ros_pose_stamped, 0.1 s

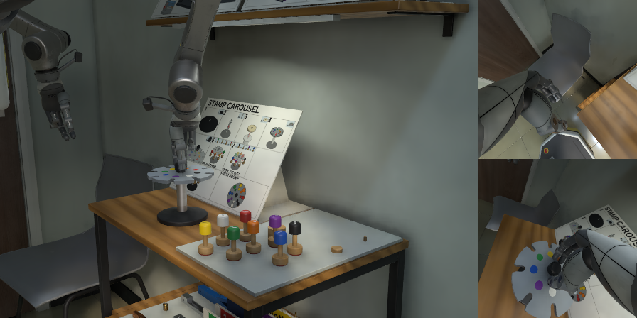R 544 44 942, 0 0 -100, 50 87 0, 37, tips 14 24 134, 26 77 135, 7 77 135, -11 43 71. L 392 374 1000, 9 -50 -86, -20 -86 47, 49, tips 13 -18 134, 26 -84 136, 7 -84 136, -11 -43 72. Base. Camera -112 -1048 1238, 59 77 -22, 79 -61 -1
right_pose: {position: {x: 0.5441, y: 0.0444, z: 0.9421}, orientation: {x: 0.258, y: 0.966, z: -0.002, w: 0.001}}
right_gripper: {position: 0.0370}
right_thumb: {thumb_x: 0.0142, thumb_y: 0.0239, thumb_z: 0.1340}
right_index: {index_x: 0.0258, index_y: 0.0771, index_z: 0.1350}
right_middle: {middle_x: 0.0069, middle_y: 0.0773, middle_z: 0.1349}
right_ring: {ring_x: -0.0107, ring_y: 0.0432, ring_z: 0.0709}
left_pose: {position: {x: 0.3922, y: 0.3745, z: 0.9998}, orientation: {x: 0.962, y: -0.084, z: 0.067, w: 0.252}}
left_gripper: {position: 0.0491}
left_thumb: {thumb_x: 0.0133, thumb_y: -0.0184, thumb_z: 0.1343}
left_index: {index_x: 0.0256, index_y: -0.0838, index_z: 0.1356}
left_middle: {middle_x: 0.0066, middle_y: -0.0836, middle_z: 0.1356}
left_ring: {ring_x: -0.0108, ring_y: -0.0434, ring_z: 0.0717}
base: {forward: 0.0000, left: 0.0000, turn_left: 0.000}

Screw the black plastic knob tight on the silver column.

right_pose: {position: {x: 0.5447, y: 0.0444, z: 0.9421}, orientation: {x: 0.264, y: 0.964, z: -0.002, w: 0.000}}
right_thumb: {thumb_x: 0.0143, thumb_y: 0.0250, thumb_z: 0.1340}
right_middle: {middle_x: 0.0069, middle_y: 0.0774, middle_z: 0.1345}
right_ring: {ring_x: -0.0107, ring_y: 0.0433, ring_z: 0.0708}
left_pose: {position: {x: 0.3922, y: 0.3743, z: 0.9998}, orientation: {x: 0.962, y: -0.084, z: 0.067, w: 0.253}}
left_gripper: {position: 0.0490}
left_thumb: {thumb_x: 0.0132, thumb_y: -0.0185, thumb_z: 0.1341}
left_index: {index_x: 0.0261, index_y: -0.0838, index_z: 0.1353}
left_middle: {middle_x: 0.0066, middle_y: -0.0837, middle_z: 0.1356}
left_ring: {ring_x: -0.0109, ring_y: -0.0438, ring_z: 0.0715}
base: {forward: 0.0000, left: 0.0001, turn_left: 0.000}
